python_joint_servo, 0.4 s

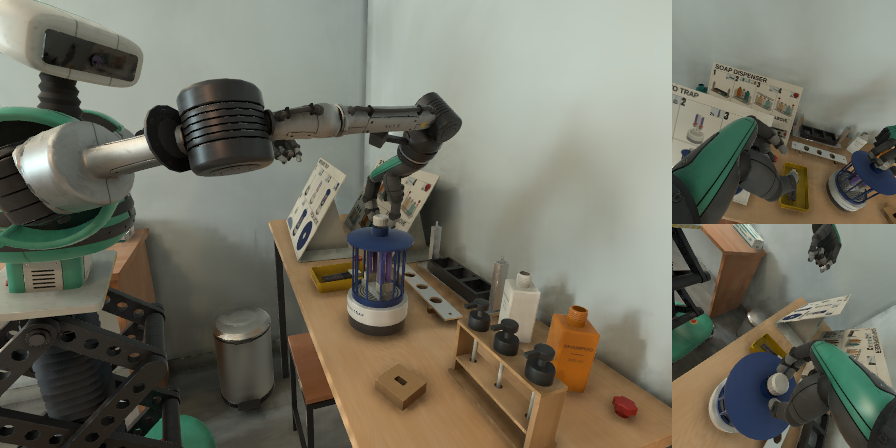R joints -63 139 66 52 146 -88 -87, 587 -266 239, 0 1 -100, -7 100 1, 37, tips 15 21 124, 24 72 125, 7 73 125, -10 40 65, -22 40 58. L joints 99 61 -74 128 -119 56 -71, 508 55 324, 21 -74 -64, -96 -27 0, 17, tips 15 -25 124, 16 -69 125, 7 -43 74, -10 -40 66, -22 -39 60. Torso joints 234. Camera 211 -812 442, 42 85 -31, 90 -44 0
right.servo_j([-1.092, 2.433, 1.150, 0.904, 2.547, -1.532, -1.512])
right.gripper.move(0.037)
right.move_thumb(0.015, 0.021, 0.124)
right.move_index(0.024, 0.072, 0.125)
right.move_middle(0.007, 0.073, 0.125)
right.move_ring(-0.010, 0.040, 0.065)
right.move_little(-0.022, 0.040, 0.058)
left.servo_j([1.720, 1.072, -1.300, 2.229, -2.072, 0.978, -1.239])
left.gripper.move(0.017)
left.move_thumb(0.015, -0.025, 0.124)
left.move_index(0.016, -0.069, 0.125)
left.move_middle(0.007, -0.043, 0.074)
left.move_ring(-0.010, -0.040, 0.066)
left.move_little(-0.022, -0.039, 0.060)
torso.move(0.234)

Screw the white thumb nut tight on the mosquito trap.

right.servo_j([-1.100, 2.448, 1.152, 0.882, 2.551, -1.550, -1.524])
right.move_thumb(0.015, 0.020, 0.124)
right.move_middle(0.006, 0.073, 0.125)
right.move_ring(-0.010, 0.040, 0.066)
right.move_little(-0.021, 0.040, 0.059)
left.servo_j([1.719, 1.073, -1.300, 2.227, -2.070, 0.975, -1.241])
left.move_index(0.015, -0.069, 0.125)
left.move_middle(0.006, -0.044, 0.074)
left.move_ring(-0.010, -0.040, 0.065)
left.move_little(-0.021, -0.039, 0.059)
